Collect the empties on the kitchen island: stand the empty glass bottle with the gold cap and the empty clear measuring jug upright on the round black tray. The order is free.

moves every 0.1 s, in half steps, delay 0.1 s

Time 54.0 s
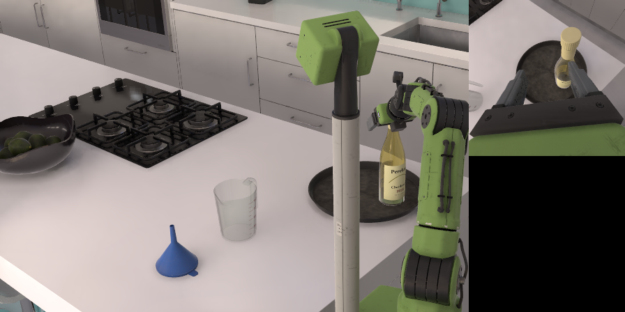C527 R576715711481562576597499525070e593663603

R415524477502460500500
R415522475502460502500
R417522475502460502500
R417522477502460502500
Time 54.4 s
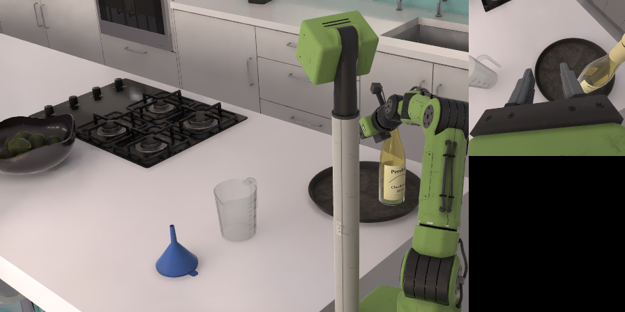C527 R561720707463561570588499548046e594664604

R417524477504458502500
R419522477504460502500
R419522475502460502500
R417522473502460502500
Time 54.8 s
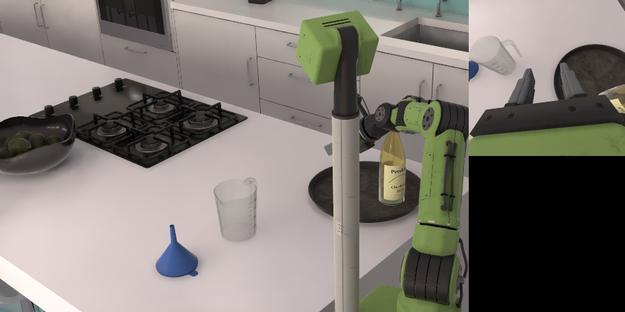C527 R541726702441559555567498574046e595670612

R419524473502460502500
R419522473502460502500
R421522473502460502500
R421522473502460502500
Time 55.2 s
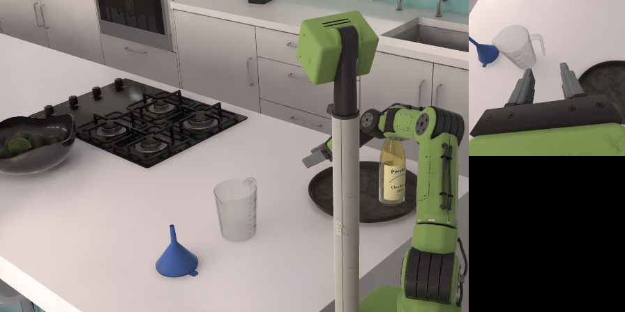C527 R524732697427558536543498590046e593678620

R421522473502462502500
R421522473502462502500
R423522471502460504500
R423522471502460504500
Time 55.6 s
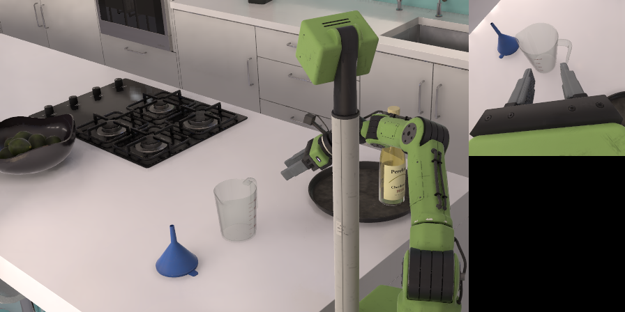C527 R507737692419557515516497599046e586689629

R423522473500460504500
R427520473500462502500
R441518478502470502500
R457512482502480502500
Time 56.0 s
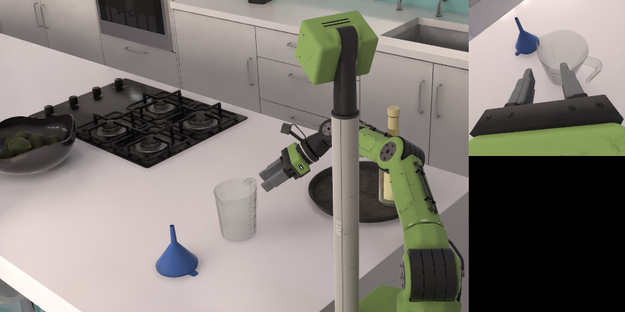C527 R492742687417555493489496599046e574705636

R479504487500490502500
hold
hold
R500498496500500500500
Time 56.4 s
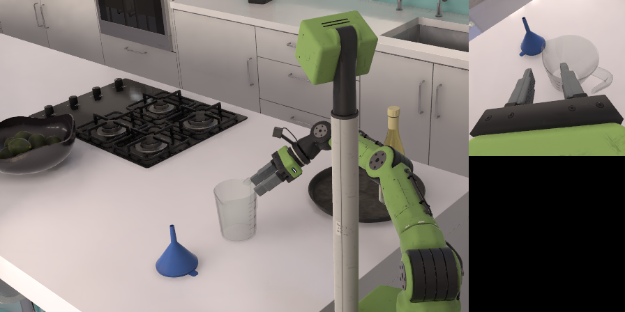C527 R490743686417554489484496599046e571709637

hold
hold
R482510489
R461522483
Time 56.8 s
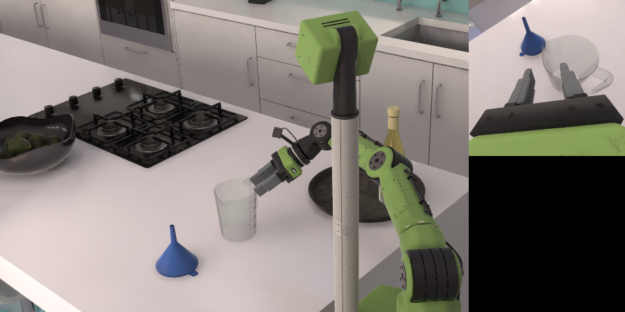C527 R488744686417555489484496599046e570709637

R443536478
R437540482
R445534486
R460524489502500500460
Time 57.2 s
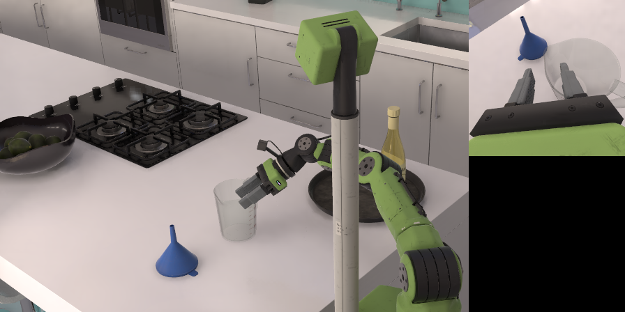C527 R476752682417555489484497599046e562713637

R478512493502500500460
R492502494500500500460
R498498496
hold
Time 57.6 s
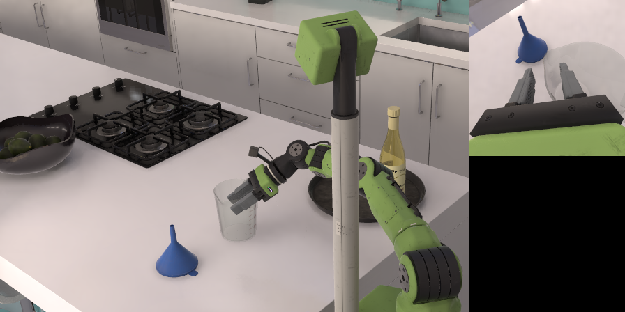C527 R473754682417555489484496599031e560715637

R500498496500500500469
hold
hold
hold
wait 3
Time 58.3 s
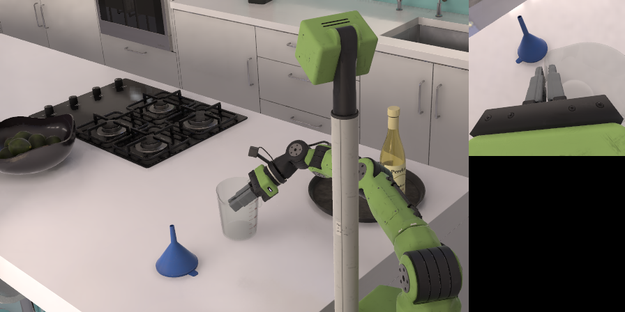C527 R473754682417555488484497599010e560715637

R502480496
R502464494
R504448492
R504440490
R504446490502500500500
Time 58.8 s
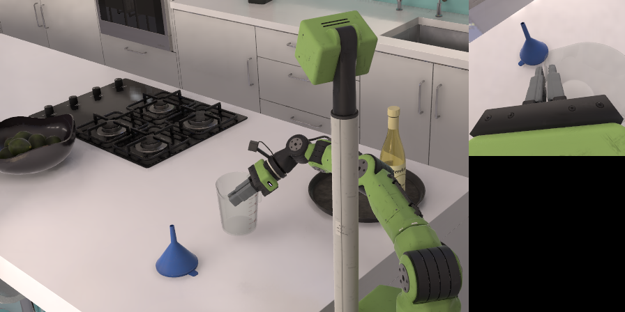C527 R473747682417555488484497599010e561710636

R502460492
R500480494e490504500
R500490496e490508500
hold
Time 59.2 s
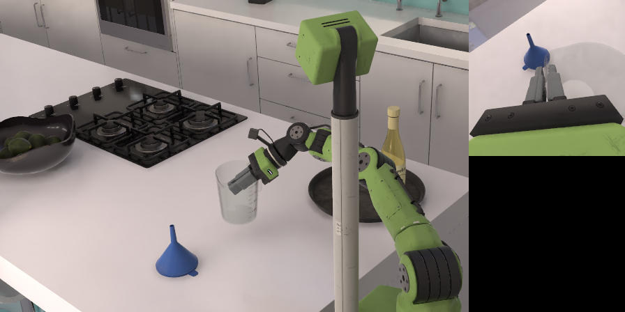C527 R474740681417555489484496599010e560708635

hold
hold
hold
R514496509502508500500
R531496527502518500500
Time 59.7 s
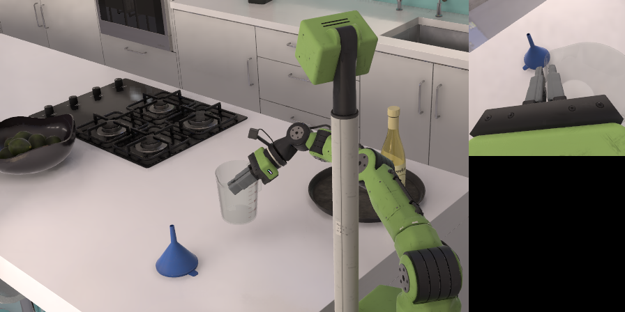C527 R474740681417555489484496599010e561707635

R552494544502528500500
R562494554500534500500
R568496560500536500500
R566496560502536500500
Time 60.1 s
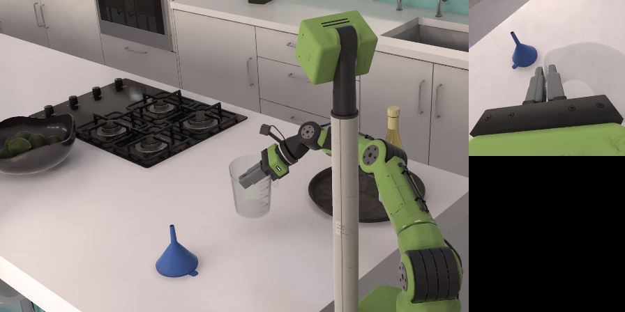C527 R485740691416555506506497600010e571700634

R566496560502536500500
R568494560502538500500
R570494559500538500500
R570494559500538500500
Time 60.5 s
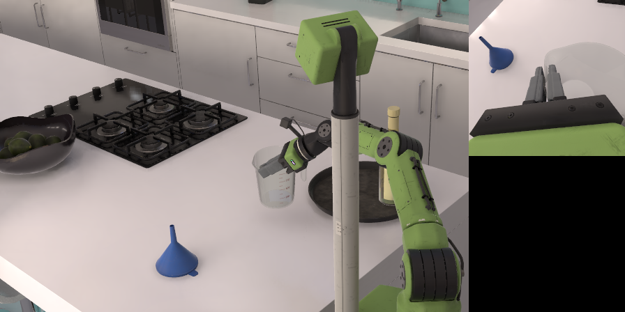C527 R499740705421554529532496595010e578695633

R568496560500538500500
R568494558502536498500
R570494559502536498500
R572494557502538500500
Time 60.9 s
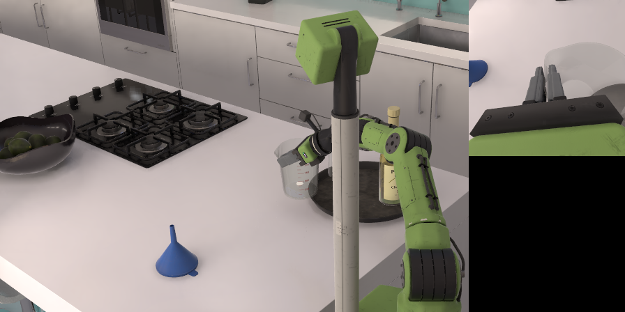C527 R511739717430555546553497585010e580693632

R572496557502538500500
R570496555502538500500
R568506554500536500500
R562520550500534500500
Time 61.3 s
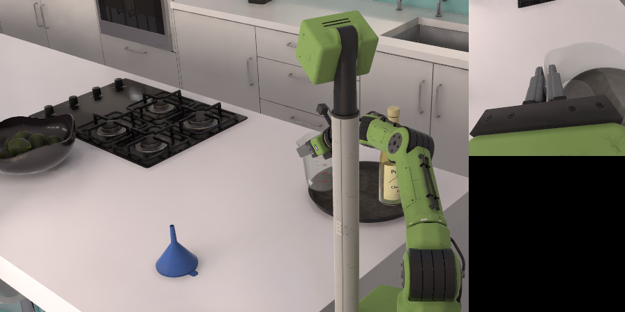C527 R528739731447554565576496564010e581695633

R545542534500524498500
R527558519502514498500
R510552506
R504536498e492520508
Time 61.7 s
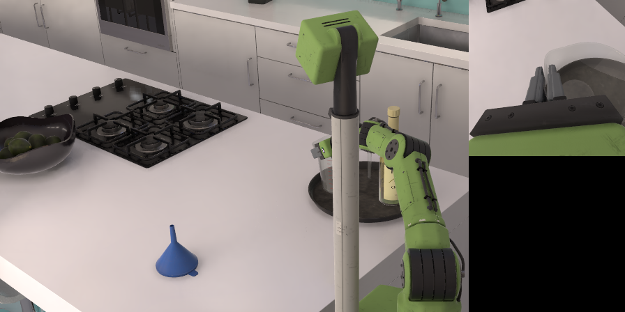C527 R537750739458554573585496552010e581701635

R500514494
R498502494
hold
hold
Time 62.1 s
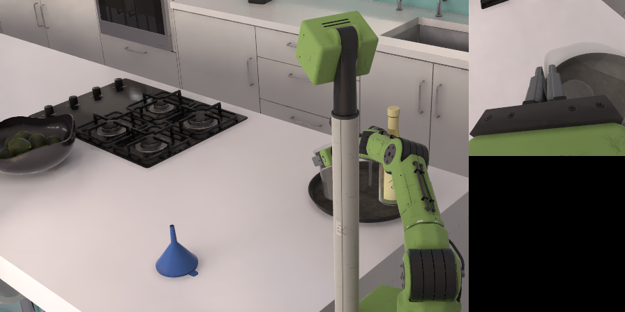C527 R537753738458554573585496552010e580702635

R500496496500500500536
hold
R500494496
hold
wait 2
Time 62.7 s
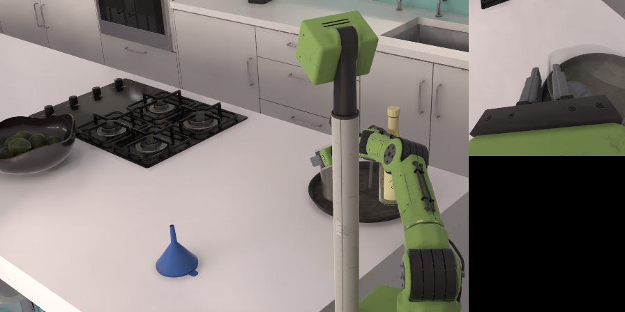C527 R537753738458554573585496552030e580702635

hold
hold
R509486482
R519472463
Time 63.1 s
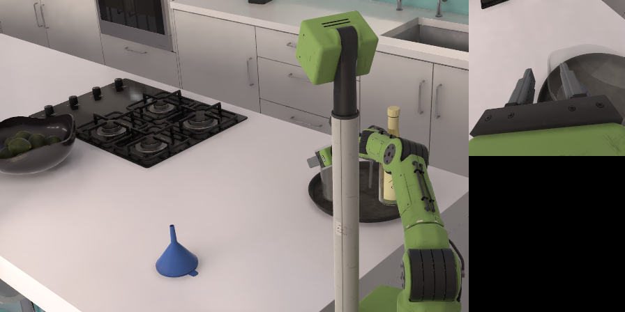C527 R537753738458555573585496552046e581700635

R530456445
R536450433500500500540
R539444428500500500540
R541444426498500500540
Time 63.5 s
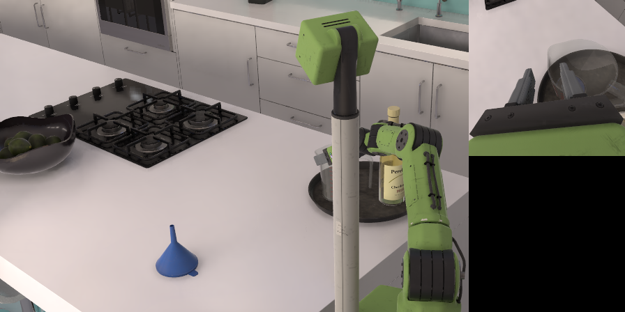C527 R543744727458554573585496552046e589684625

R539446428498500500540
R537448431498498500540
R530458445500498500537
R521470461
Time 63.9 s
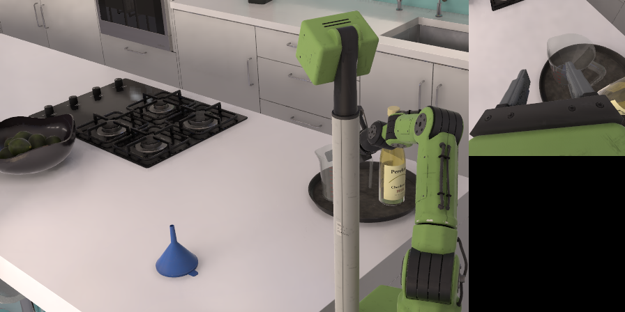C527 R552733713458555573585496552078e595671613

R509484480
hold
hold
hold
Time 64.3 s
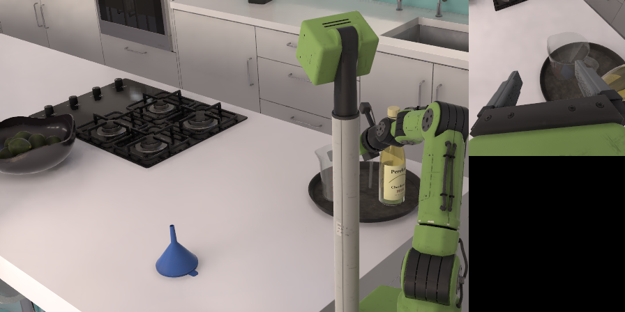C527 R554731709458554573585496552094e595670611

R500496496
hold
R500496496
hold
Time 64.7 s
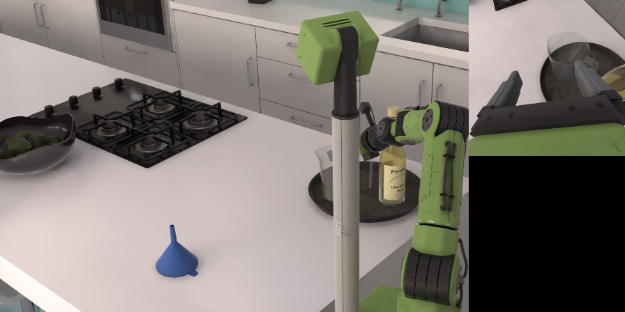C527 R554731709458555573585496552094e595669611

hold
hold
hold
hold
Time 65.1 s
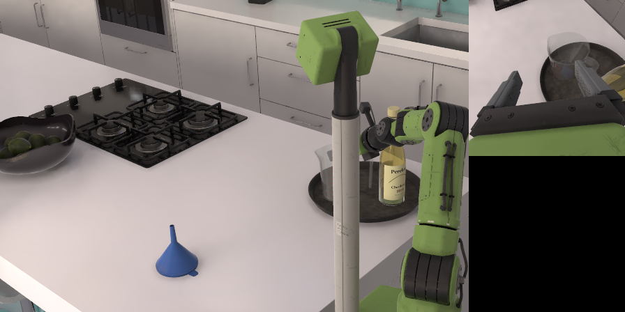C527 R554731709458555573585496552094e595669611

done
